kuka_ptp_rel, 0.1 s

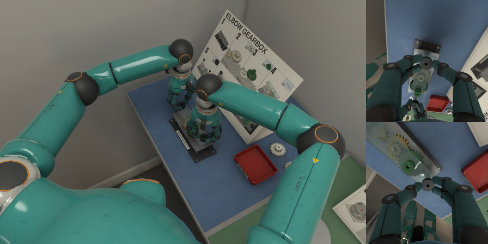R joints 97 39 -78 94 -90 83 -22, 464 -28 107, 0 1 -100, 13 -99 -1, 18, tips 0 -18 144, 12 18 145, -12 17 145. L joints 86 33 -57 69 -105 97 21, 567 88 107, 0 0 -100, 87 -49 0, 17, tips 0 18 144, 12 -16 146, -12 -18 146. Torso joints 464. Base. Camera -32 -160 895, 54 22 -81, 37 -93 -1

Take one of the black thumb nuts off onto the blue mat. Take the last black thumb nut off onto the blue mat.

R: PTP_REL {A1 0.89, A2 0.14, A3 -1.01, A4 0.31, A5 0.39, A6 -0.65, A7 -10.89}
R: GRIP(3.2)
R: SET_thumb({thumb_x 0.0, thumb_y 1.0, thumb_z -0.9})
L: PTP_REL {A1 -0.36, A2 -0.09, A3 0.90, A4 0.22, A5 -0.66, A6 0.54, A7 11.58}
L: GRIP(2.8)
